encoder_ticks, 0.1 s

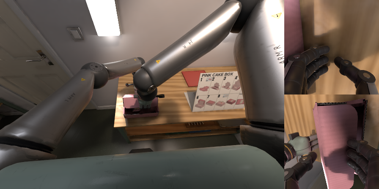R joints 118 8 -118 130 -68 -16 28, 451 -39 1009, 45 0 -89, -89 -1 -45, 59, tips 0 -39 145, 23 38 147, 0 38 147, -23 38 147. L joints 84 -8 -118 42 -67 15 -35, 626 -9 842, 1 0 -100, 100 1 1, 10, tips 0 14 145, 23 -13 146, 0 -13 146, -23 -13 146. Torso joints 784. Base. Head -4 54. Camera 128 -5 1501, 58 -4 -81, -7 -100 0
3387,2142,711,3524,1279,1861,2361,59,0,-39,145,23,38,147,0,38,147,-23,38,147,3004,1953,710,2523,1289,2219,1654,10,0,14,145,23,-13,146,0,-13,146,-23,-13,146,784,0,0,2048,2004,2661

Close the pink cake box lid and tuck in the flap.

3357,2112,679,3520,1273,1787,2391,60,0,-39,145,23,38,147,0,38,146,-23,38,147,3004,1952,709,2521,1289,2221,1653,11,0,15,145,23,-13,146,0,-14,146,-23,-14,146,785,0,0,2048,2004,2661
